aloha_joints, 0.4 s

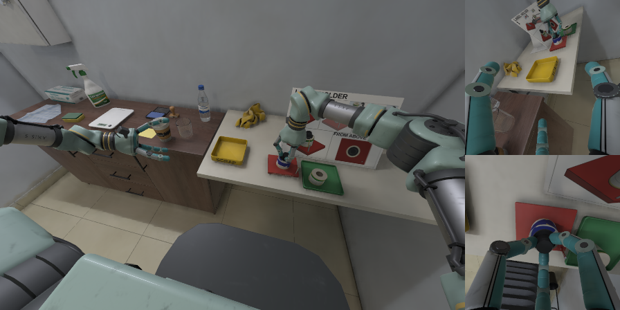R joints 93 16 -99 69 -115 100 -50, 597 -84 77, 0 0 -100, -32 -95 0, 22, tips 0 -18 145, 22 9 146, -12 10 145. L joints -34 112 -10 99 18 59 119, 464 371 161, 50 -81 -30, -85 -53 1, 142, tips 0 82 147, 71 -41 147, -71 -41 147. Torso joints 330. Base. Camera 106 22 546, 67 17 -72, 25 -97 0
[-0.586, 1.957, -0.170, 1.733, 0.308, 1.031, 2.070, 1.00, 0.000, 0.082, 0.147, 0.071, -0.041, 0.147, -0.071, -0.041, 0.147, 1.618, 0.274, -1.730, 1.199, -2.011, 1.740, -0.868, 0.15, 0.000, -0.018, 0.145, 0.022, 0.009, 0.146, -0.012, 0.010, 0.145, 0.330, 0.000, 0.000, 0.000]

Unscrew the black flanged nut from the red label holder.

[-0.584, 1.955, -0.173, 1.733, 0.306, 1.033, 2.069, 1.00, 0.000, 0.082, 0.147, 0.071, -0.041, 0.147, -0.071, -0.041, 0.147, 1.674, 0.263, -1.829, 1.199, -1.897, 1.660, -1.910, 0.05, 0.000, -0.001, 0.137, -0.006, -0.006, 0.129, 0.007, 0.003, 0.132, 0.331, 0.000, 0.000, 0.000]
